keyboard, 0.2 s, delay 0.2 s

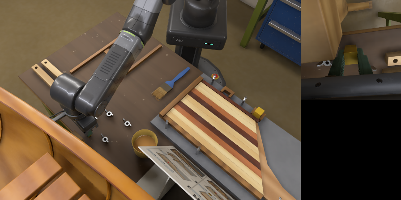R -194 807 385, 0 100 0, -69 -1 72, 23. Base. Camera 846, 2 85 53, 100 -2 0

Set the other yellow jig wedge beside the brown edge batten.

> d35 r23 w11 x23
